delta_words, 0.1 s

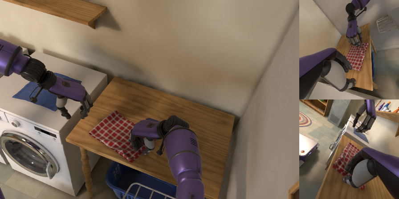R 64 1194 814, -2 100 1, -82 -3 57, 24, tips 26 56 218, 37 107 219, 7 107 219, -22 108 213, -48 112 191. L -297 1067 921, 0 100 0, -97 0 -24, 47, tips 26 -46 217, 37 -118 219, 7 -118 219, -22 -120 213, -48 -123 191. Camera 1222, 7 70 71, 100 -9 0

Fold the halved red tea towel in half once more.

R right 2 up 1 near 1 tipaway 0 open 12t500496500i500509500m500508500r500504500l500504500 L right 0 close 1t500500500l500500500
